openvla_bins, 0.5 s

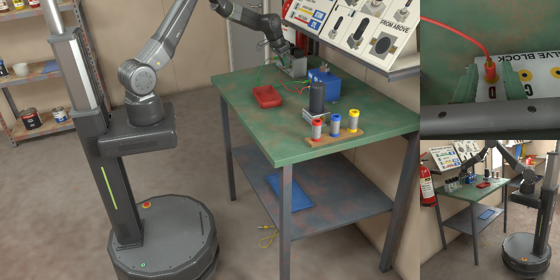R 359 -355 1659, 43 71 56, -26 -50 83, 31. Base. Camera 1570, -11 -83 -54

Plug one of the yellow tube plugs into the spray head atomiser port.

78 100 82 123 118 144 110 128 128 128
